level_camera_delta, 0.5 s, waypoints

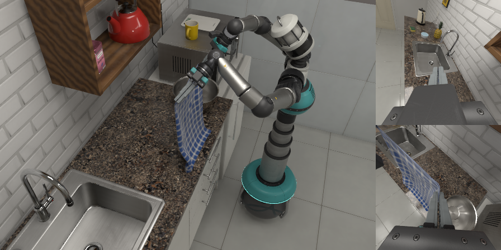R 69 924 1339, -60 78 -17, -36 -8 93, 3. L -37 894 1062, -66 50 -56, -75 -39 53, 2. Camera 2241, 0 70 72, 100 0 0

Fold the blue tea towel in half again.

R448534520501507502497 L447535520506504504502
